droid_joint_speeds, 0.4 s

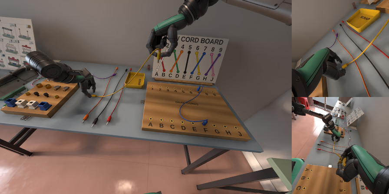R joints -43 132 76 82 139 -74 -21, 553 -137 1025, -27 15 -95, 51 86 0, 2, tips 17 34 106, 18 56 109, 6 45 63, -10 43 55, -22 42 51. L joints 82 49 -61 102 58 -70 31, 624 161 828, 1 0 -100, -95 30 -1, 12, tips 15 -28 124, 15 -66 125, 7 -43 74, -10 -40 66, -22 -40 59. Torso joints 127. Base. Camera 215 -18 1163, 70 -18 -69, -19 -98 6

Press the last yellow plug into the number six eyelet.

[0.00, 0.00, 0.00, 0.00, 0.00, 0.00, 0.00, 1.00, 0.000, 0.000, 0.000, 0.000, 0.000, 0.000, 0.000, 0.000, 0.000, 0.000, 0.000, 0.000, 0.000, 0.000, 0.000, -0.05, 0.01, -0.02, 0.01, -0.06, 0.04, 0.06, 0.87, 0.000, 0.000, 0.000, 0.000, 0.000, 0.000, 0.000, 0.000, 0.000, 0.000, 0.000, 0.000, 0.000, 0.000, 0.000, 0.000, 0.000, 0.000, 0.000]
